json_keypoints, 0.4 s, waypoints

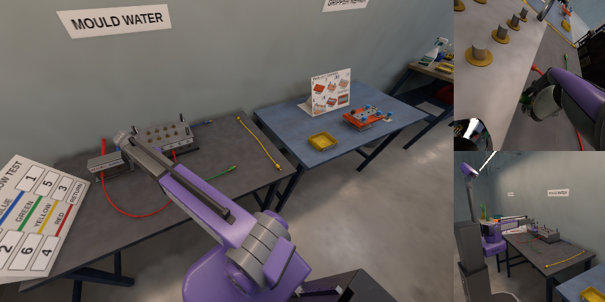R 730 81 62, 9 11 -99, -34 -93 -14, 11, tips 12 33 123, 24 59 122, 4 58 123, -8 29 63, -18 29 68. Base. Camera 19 125 808, 53 -40 -75, -60 -80 0
{"arm": {"points": [719.4, 67.6, 181.1, 735.3, 95.6, 64.5, 724.9, 66.9, 60.3], "thumb": [12.0, 32.8, 122.7], "index": [24.1, 59.1, 122.2], "middle": [4.1, 58.1, 122.5], "ring": [-7.7, 28.6, 63.3], "little": [-17.6, 28.6, 68.3]}, "base": [0.0, 0.0, 0.000]}

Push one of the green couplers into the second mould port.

{"arm": {"points": [730.1, 67.3, 184.7, 743.4, 90.2, 67.2, 737.6, 71.2, 64.6], "thumb": [16.5, 48.4, 117.6], "index": [22.8, 53.1, 120.4], "middle": [4.7, 47.2, 117.2], "ring": [-8.1, 28.5, 62.9], "little": [-16.1, 28.9, 68.8]}, "base": [-0.1, -0.3, 0.000]}
